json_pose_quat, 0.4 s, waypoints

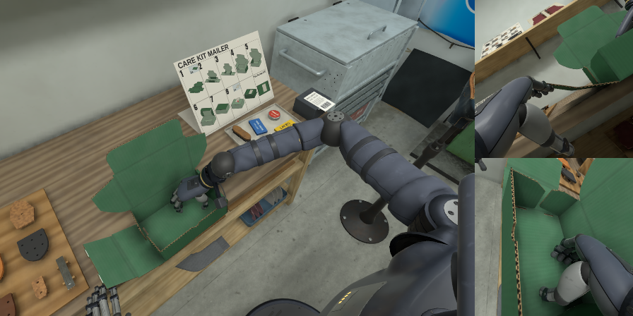R 569 -8 837, 1 1 -100, 60 80 1, 58, tips 15 10 124, 21 83 125, 4 83 125, -12 83 122, -27 85 109. L 481 289 837, 80 -27 -53, -52 12 -84, 96, tips 15 12 123, 21 -104 125, 4 -106 125, -12 -107 122, -28 -105 102. Base. Camera 205 178 1578, 44 -46 -78, -69 -72 4
{"right": {"position": [0.569, -0.008, 0.837], "rotation": [0.003, 0.314, 0.949, 0.004], "gripper": 0.058, "thumb": [0.015, 0.010, 0.124], "index": [0.021, 0.083, 0.125], "middle": [0.004, 0.083, 0.125], "ring": [-0.012, 0.083, 0.122], "little": [-0.027, 0.085, 0.109]}, "left": {"position": [0.481, 0.289, 0.837], "rotation": [0.272, -0.529, 0.698, -0.400], "gripper": 0.096, "thumb": [0.015, 0.012, 0.123], "index": [0.021, -0.104, 0.125], "middle": [0.004, -0.106, 0.125], "ring": [-0.012, -0.107, 0.122], "little": [-0.028, -0.105, 0.102]}, "base": [0.000, 0.000, 0.000]}

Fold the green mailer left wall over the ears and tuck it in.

{"right": {"position": [0.568, -0.011, 0.819], "rotation": [0.003, 0.315, 0.949, 0.011], "gripper": 0.055, "thumb": [0.017, 0.013, 0.125], "ring": [-0.012, 0.084, 0.122]}, "left": {"position": [0.482, 0.240, 0.886], "rotation": [0.226, -0.513, 0.714, -0.419], "index": [0.021, -0.106, 0.124], "little": [-0.028, -0.106, 0.102]}}
